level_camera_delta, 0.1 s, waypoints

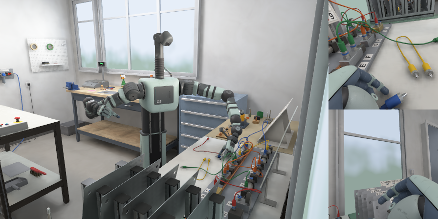R -241 313 1101, 88 41 -25, -4 -46 -89, 17, tips 12 19 105, 13 60 105, 5 37 62, -8 34 55. L 334 621 1260, -62 79 0, 0 0 100, 16, tips 14 -19 104, 13 -59 105, 5 -36 62, -8 -33 56. Base. Camera 632, 0 25 97, 100 1 0

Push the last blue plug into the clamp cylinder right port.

R500500500500500502499t500500500i499500500m500500500r500500500 L502504502500500500496t499496500i500504500m500500500r500500500 B500500500
